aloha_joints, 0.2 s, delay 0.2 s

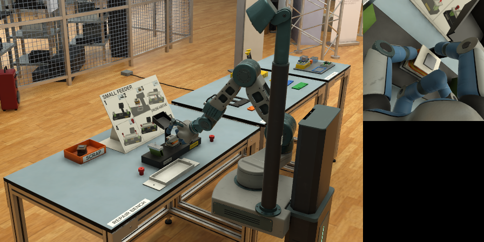R joints 102 -111 27 126 19 -24 108, 543 -181 80, 79 -17 -59, -18 -98 4, 42, tips 0 -28 155, 39 0 157, 0 33 163, 23 0 98. Torso joints 591. Base. Camera -512 1510 995, 47 -79 -38, -86 -51 0
[1.775, -1.936, 0.471, 2.199, 0.328, -0.411, 1.880, 0.26, 0.000, -0.028, 0.155, 0.039, 0.000, 0.157, 0.000, 0.033, 0.163, 0.023, 0.000, 0.098, 0.591, 0.000, 0.000, 0.000]

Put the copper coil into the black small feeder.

[1.772, -1.938, 0.510, 2.198, 0.338, -0.446, 1.898, 0.17, 0.000, -0.016, 0.151, 0.039, 0.000, 0.158, 0.000, 0.012, 0.156, 0.023, 0.000, 0.098, 0.592, 0.000, 0.000, 0.000]
